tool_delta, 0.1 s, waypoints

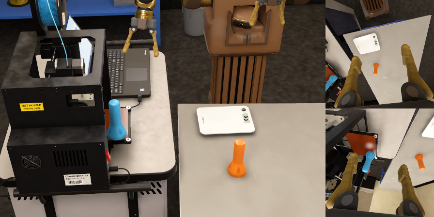R -92 964 1573, -12 90 -42, 99 7 -14, 100. L 378 906 1685, 0 100 0, 100 0 5, 100. Camera 1260, -1 61 79, 100 1 0

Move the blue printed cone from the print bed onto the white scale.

R445487567509464514500 L499500499500500500500
